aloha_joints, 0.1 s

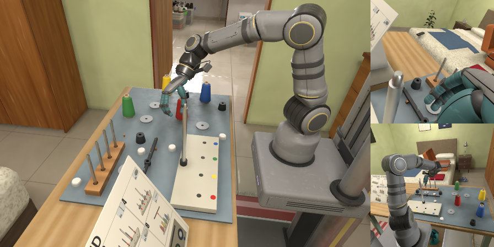R joints -22 12 -43 108 58 67 -68, 457 21 232, -21 36 -91, 87 50 0, 26, tips 13 21 104, 18 59 105, 4 59 105. Torso joints 530. Base. Camera 357 664 662, 9 -80 -59, -99 -13 3
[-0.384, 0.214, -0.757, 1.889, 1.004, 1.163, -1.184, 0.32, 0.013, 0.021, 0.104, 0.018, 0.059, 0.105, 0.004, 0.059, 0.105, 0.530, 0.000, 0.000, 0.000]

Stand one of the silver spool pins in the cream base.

[-0.388, 0.214, -0.758, 1.889, 0.997, 1.156, -1.172, 0.31, 0.013, 0.020, 0.104, 0.018, 0.057, 0.106, 0.004, 0.058, 0.105, 0.530, 0.000, 0.000, 0.000]
